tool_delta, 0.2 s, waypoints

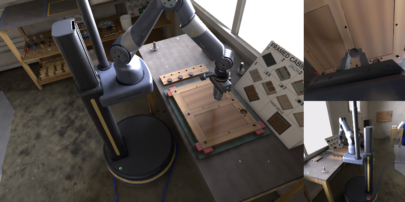R 253 760 695, 0 100 0, -31 0 95, 28. Base. Camera 846, -8 74 67, 99 10 0

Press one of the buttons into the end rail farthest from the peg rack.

R508455500501500500472 B500500500
